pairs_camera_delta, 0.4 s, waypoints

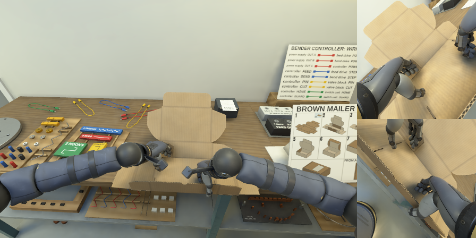R 95 244 592, 4 90 44, -22 -42 88, 54, tips 15 13 124, 21 82 126, 4 82 125, -12 83 122, -28 85 109. L -60 174 668, 15 70 69, -42 68 -60, 54, tips 15 -12 124, 21 -81 126, 4 -82 125, -13 -83 122, -27 -84 109. Base. Camera 1457, 0 -80 -61

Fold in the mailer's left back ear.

R: position x=+3 y=+9 z=+7 rotation rx=-1.7 ry=+0.7 rz=-0.6 grip=+6 thumb thumb_x=+0 thumb_y=+0 thumb_z=+0 index index_x=+1 index_y=+14 index_z=-1 middle middle_x=+0 middle_y=+0 middle_z=+1 ring ring_x=+0 ring_y=-1 ring_z=+0 | L: position x=-1 y=+0 z=+4 rotation rx=-0.2 ry=-0.1 rz=+0.1 grip=+1 thumb thumb_x=-1 thumb_y=+0 thumb_z=+0 index index_x=-1 index_y=-1 index_z=+0 middle middle_x=+0 middle_y=-1 middle_z=+1 ring ring_x=+1 ring_y=+0 ring_z=+0 little little_x=+0 little_y=+0 little_z=+0 | base forward=+0 left=+0 turn_left=+0.0
